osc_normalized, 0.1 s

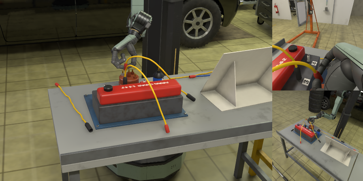R 456 361 161, 23 51 -83, 91 -41 0, 3, tips 22 39 129, 24 69 131, 8 54 75, -13 52 67. Base. Camera 1418 1545 843, -58 -67 -46, -76 65 2

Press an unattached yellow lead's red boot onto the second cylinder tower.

[0.002, 0.003, -0.007, 0.005, 0.003, 0.007, 1.00, 0.000, 0.000, 0.000, 0.000, 0.000, 0.000, 0.000, 0.000, 0.000, 0.000, 0.000, 0.000, 0.000, 0.000, 0.000]
